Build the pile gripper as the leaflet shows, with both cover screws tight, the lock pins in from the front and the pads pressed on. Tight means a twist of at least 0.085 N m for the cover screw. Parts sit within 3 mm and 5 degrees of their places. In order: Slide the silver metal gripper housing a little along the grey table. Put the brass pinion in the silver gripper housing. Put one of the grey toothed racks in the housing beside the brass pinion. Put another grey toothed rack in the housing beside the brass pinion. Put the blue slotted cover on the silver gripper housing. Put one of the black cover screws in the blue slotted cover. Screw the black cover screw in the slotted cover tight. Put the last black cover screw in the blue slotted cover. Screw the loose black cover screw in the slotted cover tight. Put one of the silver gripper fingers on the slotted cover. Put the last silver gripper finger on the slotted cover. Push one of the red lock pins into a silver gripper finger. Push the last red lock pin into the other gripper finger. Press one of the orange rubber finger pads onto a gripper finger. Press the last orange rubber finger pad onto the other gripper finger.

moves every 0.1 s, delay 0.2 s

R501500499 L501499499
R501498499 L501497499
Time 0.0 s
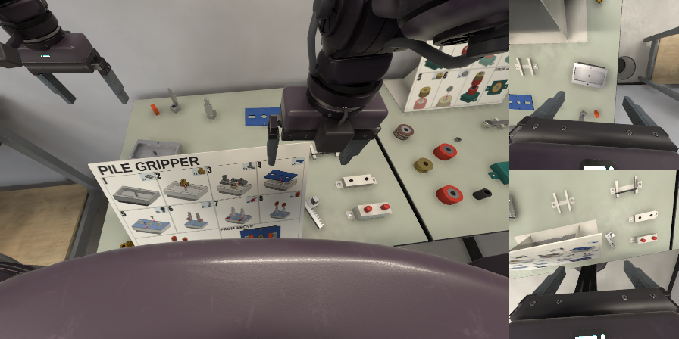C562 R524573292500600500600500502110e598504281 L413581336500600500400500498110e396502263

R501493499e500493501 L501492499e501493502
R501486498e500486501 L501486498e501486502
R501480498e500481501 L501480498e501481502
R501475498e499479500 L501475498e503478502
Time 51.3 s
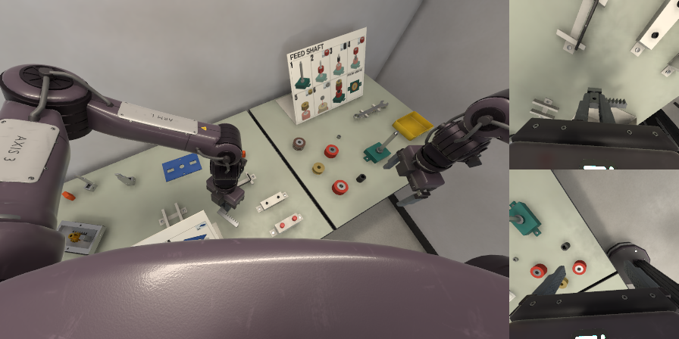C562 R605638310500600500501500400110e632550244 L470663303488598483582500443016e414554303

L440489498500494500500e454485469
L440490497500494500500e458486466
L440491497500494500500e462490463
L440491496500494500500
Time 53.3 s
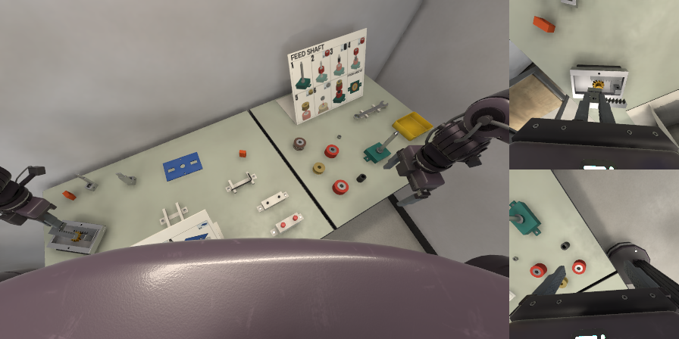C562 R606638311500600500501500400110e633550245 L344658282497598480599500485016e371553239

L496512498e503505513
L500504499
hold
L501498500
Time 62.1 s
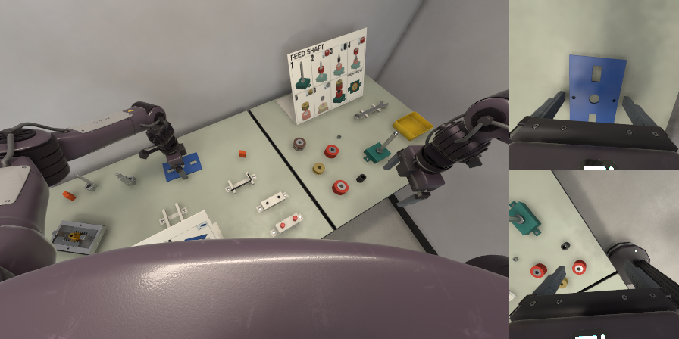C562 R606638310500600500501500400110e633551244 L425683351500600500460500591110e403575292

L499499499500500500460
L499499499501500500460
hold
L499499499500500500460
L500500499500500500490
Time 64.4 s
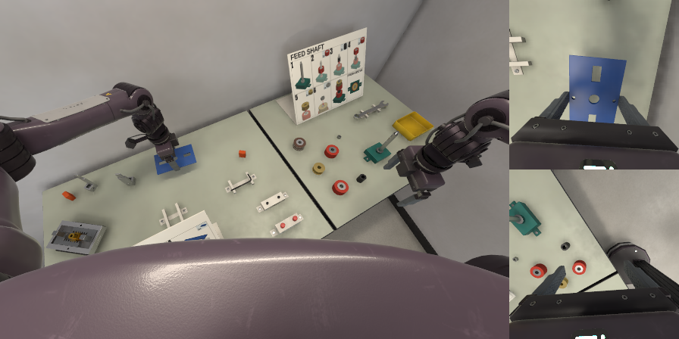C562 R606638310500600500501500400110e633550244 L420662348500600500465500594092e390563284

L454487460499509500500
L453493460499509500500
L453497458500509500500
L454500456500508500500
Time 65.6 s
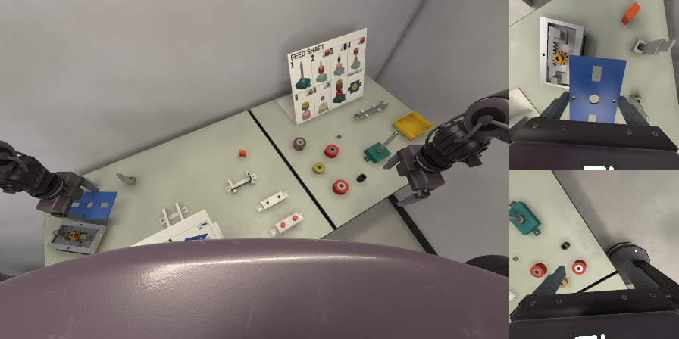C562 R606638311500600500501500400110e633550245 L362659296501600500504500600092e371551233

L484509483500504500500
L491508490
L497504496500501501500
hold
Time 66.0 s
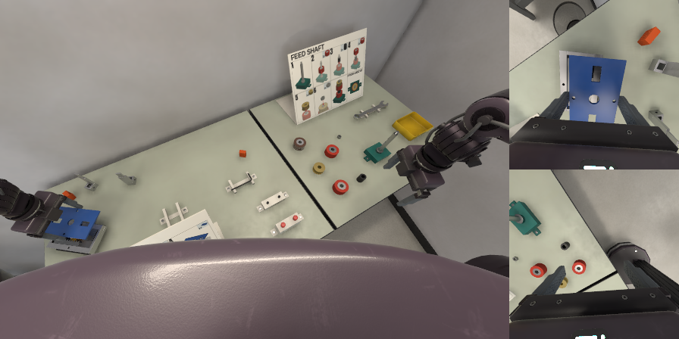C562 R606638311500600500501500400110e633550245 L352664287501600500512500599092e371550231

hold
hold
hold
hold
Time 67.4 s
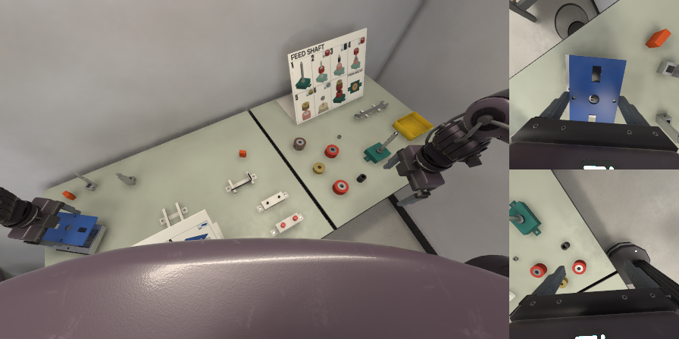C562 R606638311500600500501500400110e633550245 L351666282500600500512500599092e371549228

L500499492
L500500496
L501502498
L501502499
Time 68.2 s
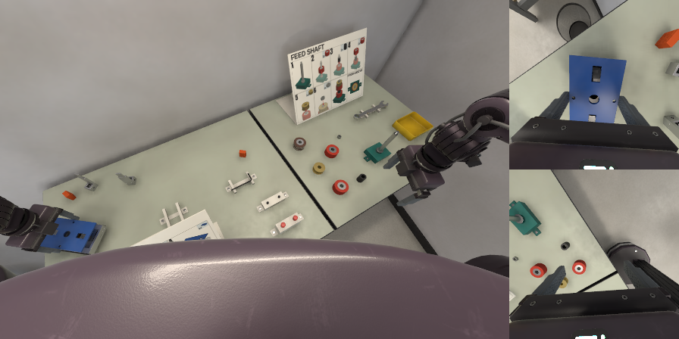C562 R606638311500600500501500400110e633550245 L350668279500600500512500599092e371549227

L501502499
hold
hold
L500499499
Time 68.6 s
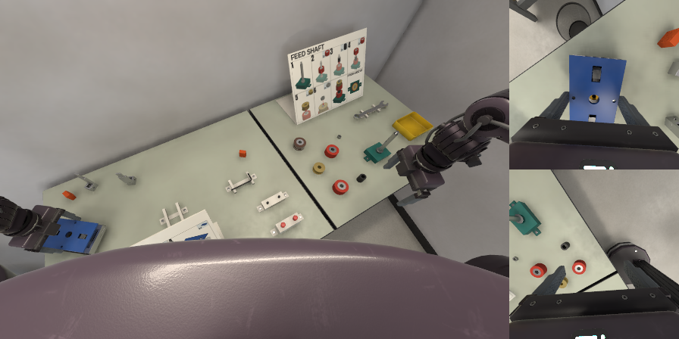C562 R606638311500600500501500400110e633550245 L350669279500600500512500599092e371549228

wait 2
L501500499
L501502499
L501503499
L501502499
L501502499
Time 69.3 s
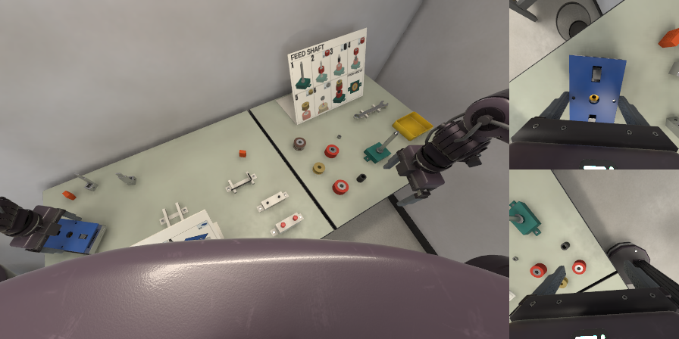C562 R606638311500600500501500400110e633550245 L350670279500600500512500599092e371549229

L501502499
L501502499
L501502499
hold
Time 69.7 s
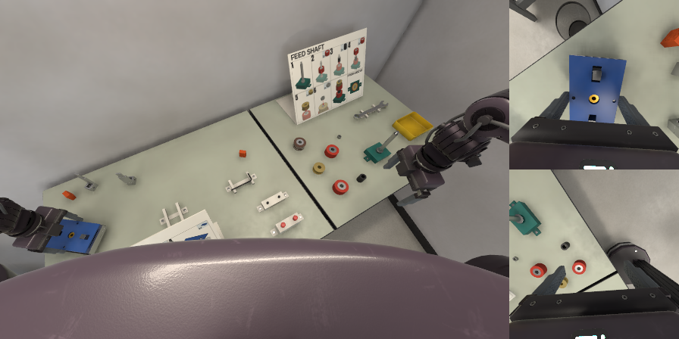C562 R606638311500600500501500400110e633550245 L350672279500600500512500599092e371550229

hold
L500498499501500501500
hold
L501499499500500500500
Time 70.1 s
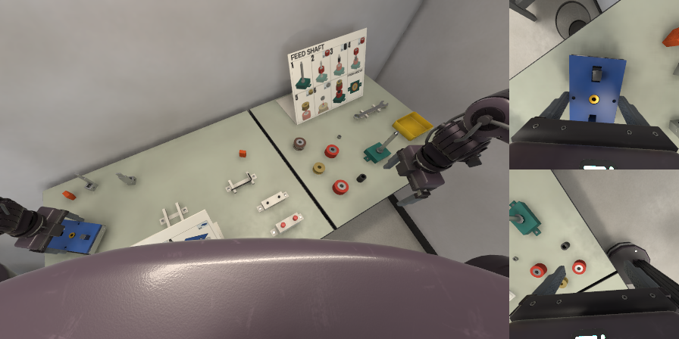C562 R606638311500600500501500400110e633550245 L350672279500600500512500599092e371550229

L501499499
hold
L501502499
L501505498
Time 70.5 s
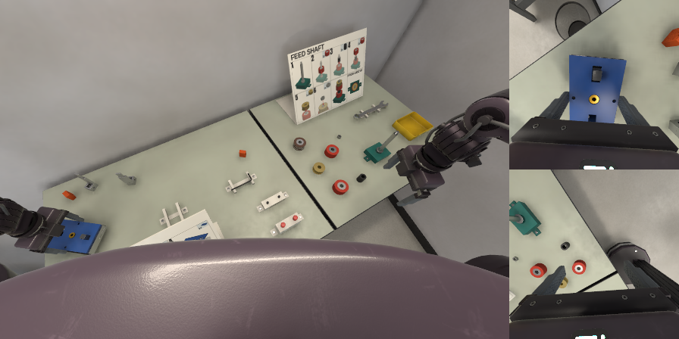C562 R606638311500600500501500400110e633550245 L350672279499600500512500599092e371550229

L501505498
L500503499
L500501499
L500501499
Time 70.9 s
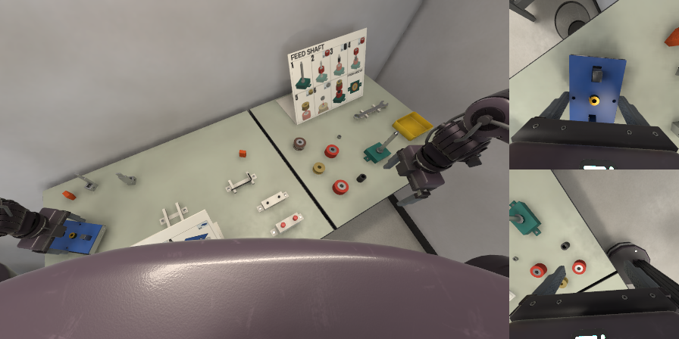C562 R606638311500600500501500400110e633550245 L351674279499600500512500599092e371550231

hold
hold
L500501499500500501518
hold
hold
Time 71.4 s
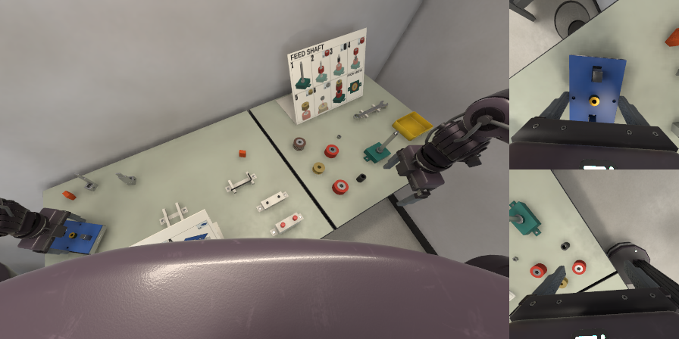C562 R606638311500600500501500400110e633550245 L350674279499600500512500599092e371550231

hold
hold
hold
hold
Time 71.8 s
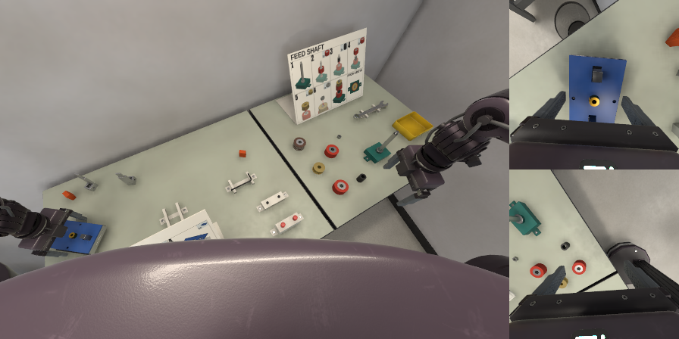C562 R606638311500600500501500400110e633550245 L350675279499600500512500599110e371551231

hold
L501495499
L501489499
L501483499
L503481500500500500460e501498489
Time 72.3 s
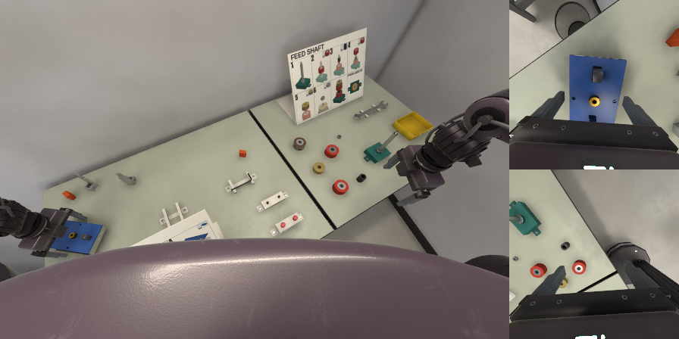C562 R606638311500600500501500400110e633550245 L350674279499600500512500599110e371550230

L514485508500498500460e500501495
L528490517500496499460e499503503
L543493520500495499460
L554495520500494500460
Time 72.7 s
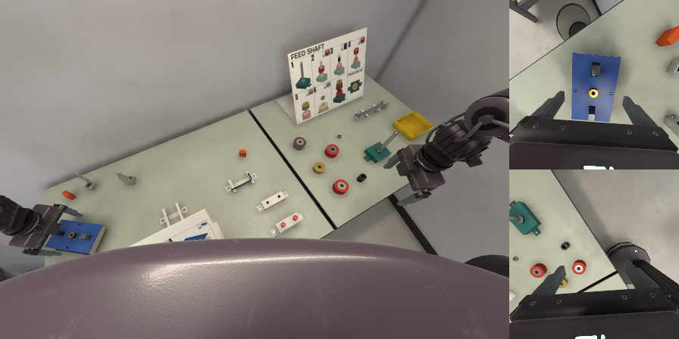C562 R606637311500600500501500400110e633550246 L355667282499600500510500599101e371549227

L559494518500493500460
L560493515500493500463
L561494513500493500500
L561495512500493500500
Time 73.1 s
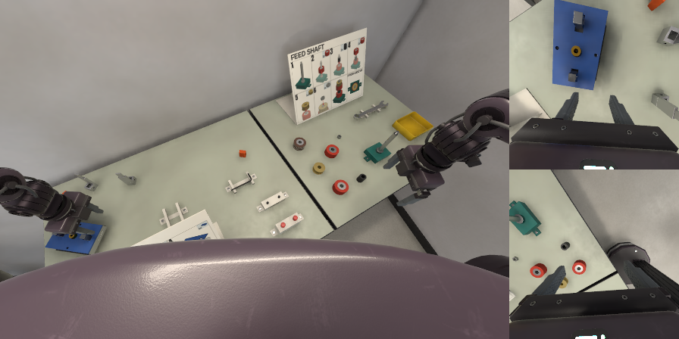C562 R606638311500600500501500400110e633550245 L378664290499600500501500600043e371551232

L560496512500493499500
L559498512500493499500
L559501512500493500500e508511547
L559502512500494500500
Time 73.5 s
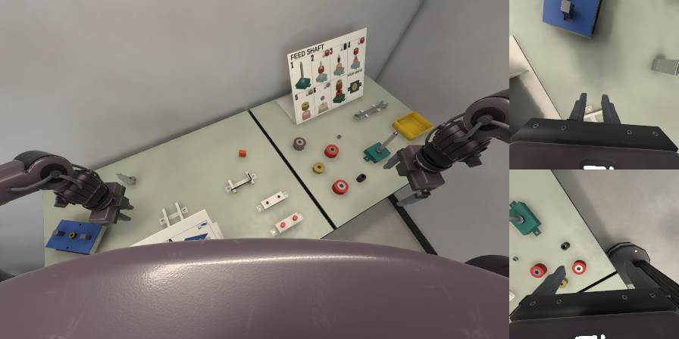C562 R606638311500600500501500400110e633550245 L404662296499600500490500599028e371555245

L559500513500494500500
L560500511500493499500
L561500510500493499500
L562501507500493500500e535515553
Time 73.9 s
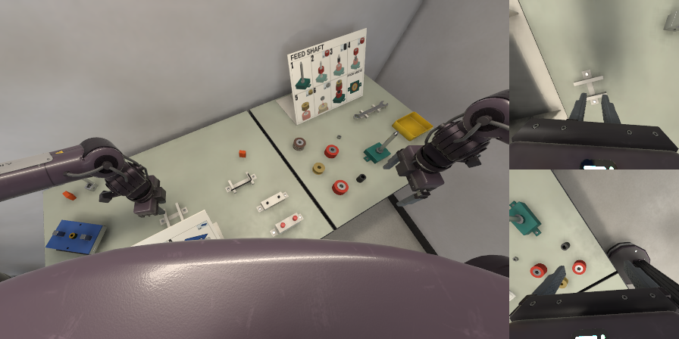C562 R606638311500600500501500400110e633550245 L430663302499600500480500598028e378561267

L562502507500493500500e541514551
L562502508500493500500
L563502509500493499500e551512542
L561501509501493499500e555503539
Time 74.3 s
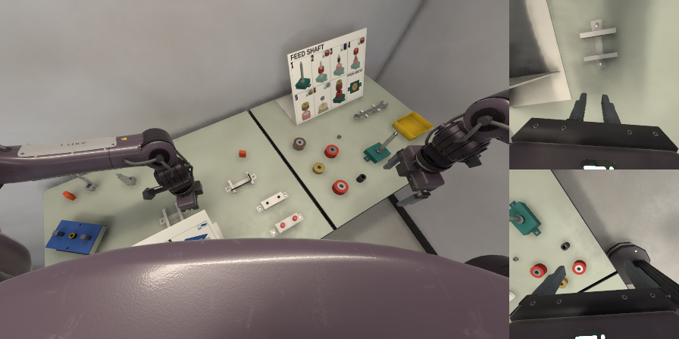C562 R606638310500600500501500400110e633550245 L458664306499600500470500595028e395568288

L559501507501493500500e557500534
L558503505500493500500e558500527
L558505505500493499500e557504519
L556505504500494499500e555508512
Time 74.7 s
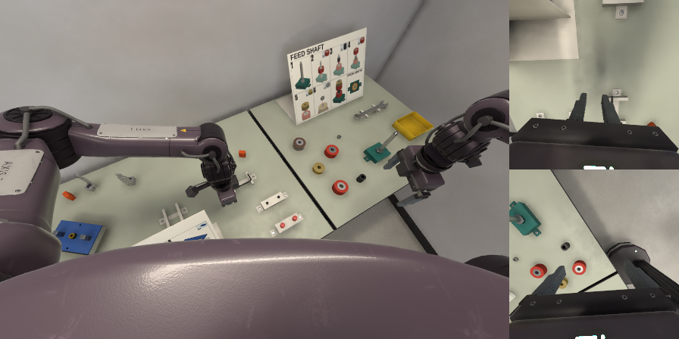C562 R606638310500600500501500400110e632550244 L484665310499600500460500592028e420569303

L548508501500495499500e548512505
L537510498501496499500e538511501
L522510495501497500500
L509508495
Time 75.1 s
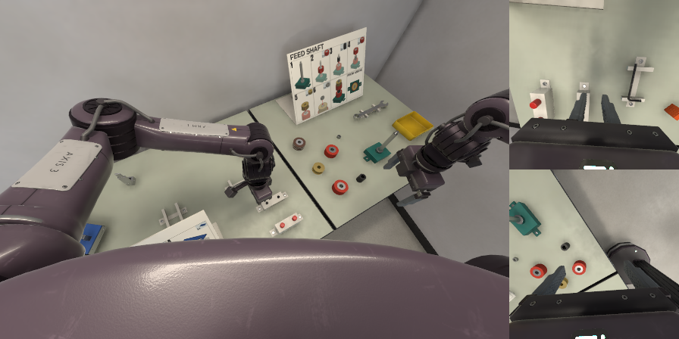C562 R605638310500600500501500400110e632551244 L507669311500600499452500588028e440573306

L502505496500499499500
hold
hold
hold
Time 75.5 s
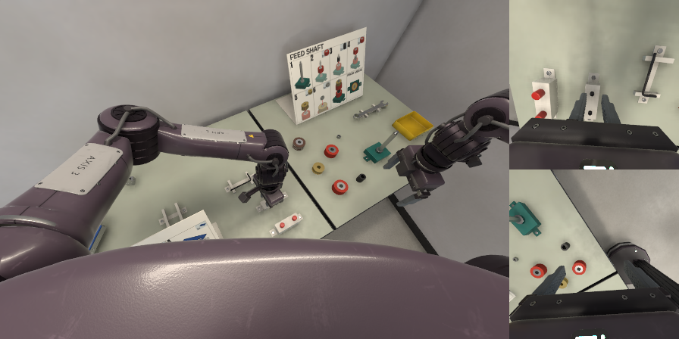C562 R605638310500600500501500400110e632550245 L512672310500600500450500586028e443575306

hold
hold
L498499499
hold
hold
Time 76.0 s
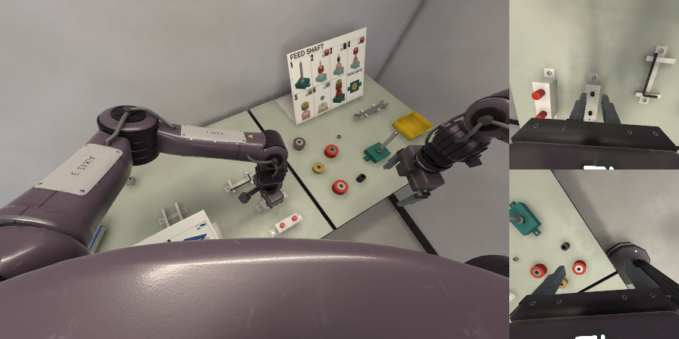C562 R605638310500600500501500400110e632550244 L512672310500600500450500586028e443575306

L498500499
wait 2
L501504499
L503508498
L502510498
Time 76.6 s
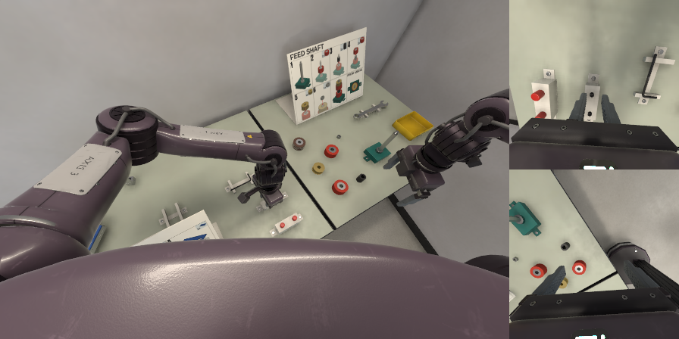C562 R605638310500600500501500400110e632550245 L511672310500600500450500586028e443576306

L501510498
L499508499
L499505499
L499502499
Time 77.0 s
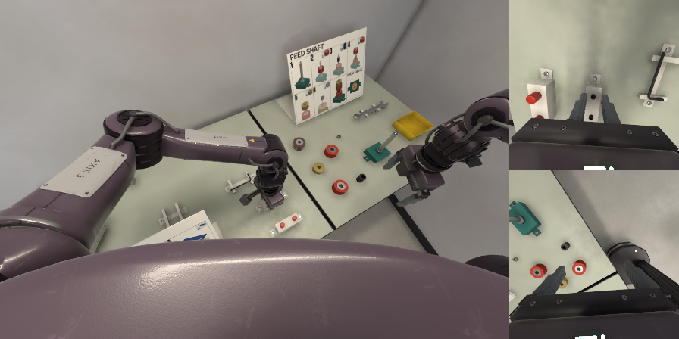C562 R605638310500600500501500400110e632550245 L512677310500600500450500586028e445578305

hold
L499500499500500500472
hold
hold
hold
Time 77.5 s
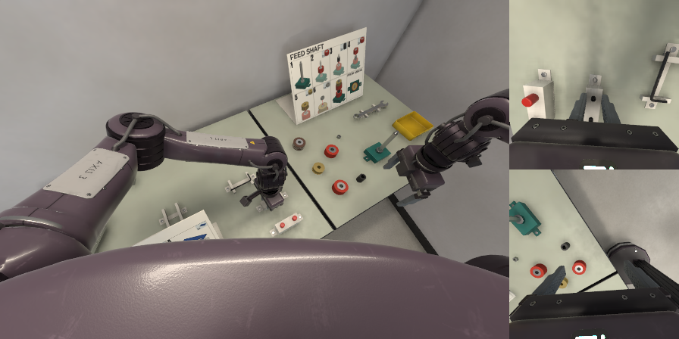C562 R605638310500600500501500400110e632550245 L512678310500600500450500586028e445578305

hold
hold
hold
hold
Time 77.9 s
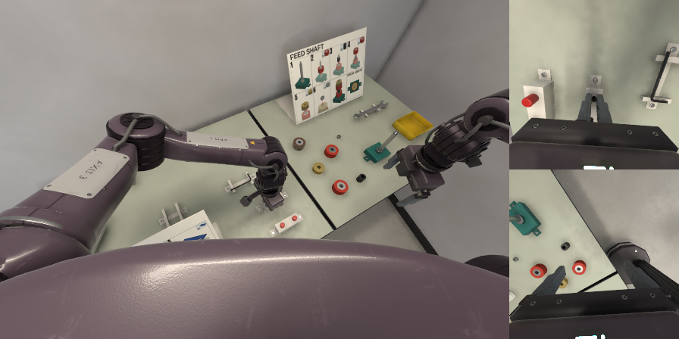C562 R605638310500600500501500400110e632550245 L512678310500600500450500586009e445578305

L499494499
L499488499
L499482499
L499478499
L499479499e502482506
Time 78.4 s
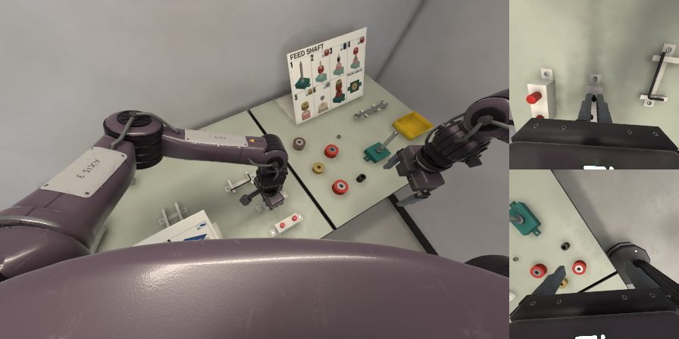C562 R605638310500600500501500400110e632550245 L512673310500600500450500586009e444576305

L500483499e504480506
L500491498e504486504
L499497498e502496501
hold
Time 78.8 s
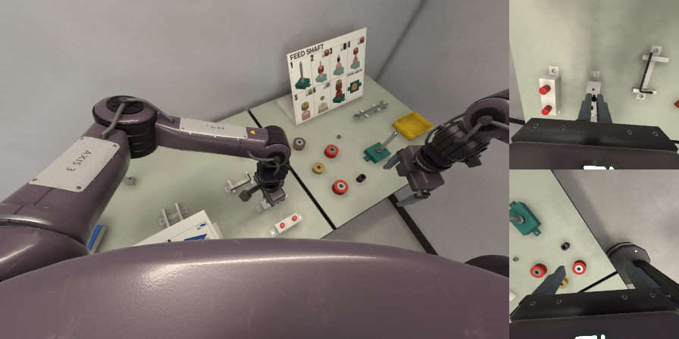C562 R605638310500600500501500400110e632550245 L512667310500600500450500586009e444570308

hold
L495499506500497500500
L489498513500493500500
L473496516500486500500
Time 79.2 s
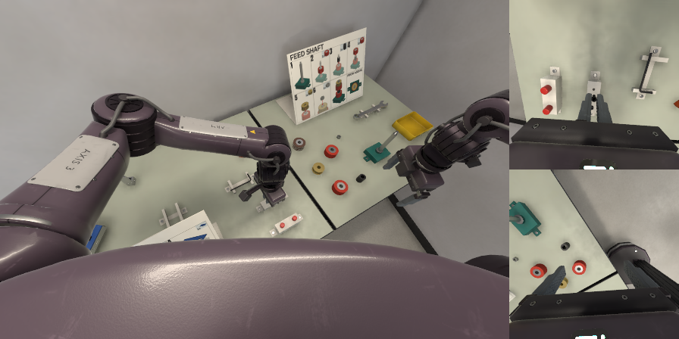C562 R605638310500600500501500400110e632550245 L512667311500600500448500586009e443570308

L455495515501480500500
L443496511501477500500
L439496505500476500500e447495488
L439498500500476500500e447494483
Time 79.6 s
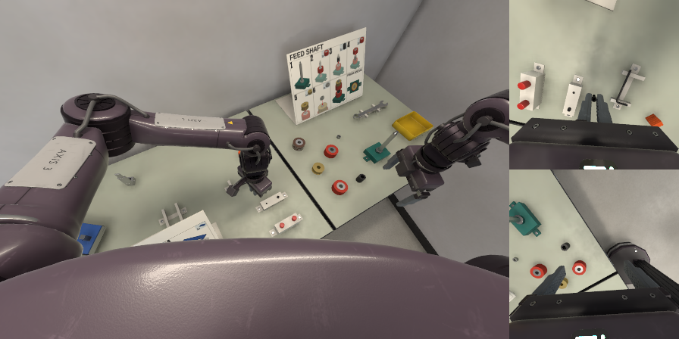C562 R605638310500600500501500400110e632550244 L494665317500600500427499568009e427569305

L441499496500476500500e449495478
L442500492499476500500e452495474
L442500490499476500500
L442500488500476500500
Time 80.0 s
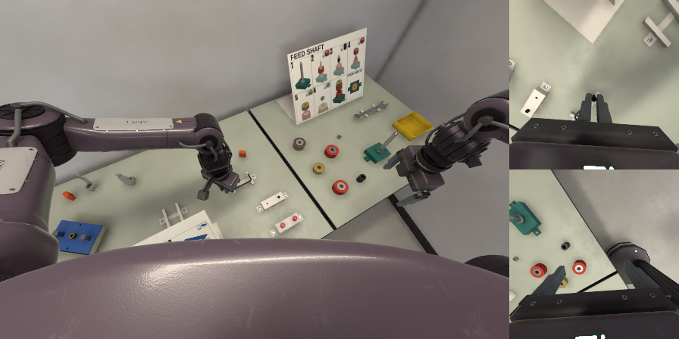C562 R606638310500600500501500400110e632551244 L469665316500600500407500537009e404567296

L442500485500476500500
L441499485500476500500
L440498487500475500500
L441499487500475500500e472487456
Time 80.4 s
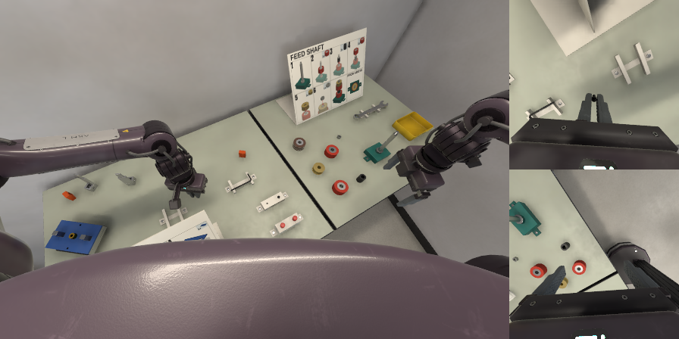C562 R606638310500600500501500400110e633551244 L444664311500600500400500501009e385564278

L443499487500476500500
L444498487500476501500
L443499486500476501500
L443500486500476500500
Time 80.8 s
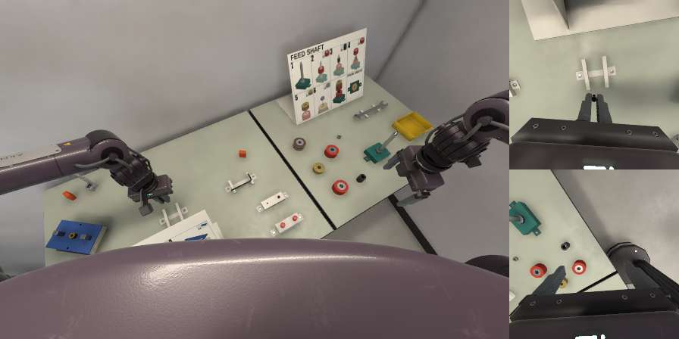C562 R606638311500600500501500400110e633550245 L419664305500600500407500464009e374559258

L444502487500476500500
L445503487500476500500
L444504487500476500500
L444504485500475500500
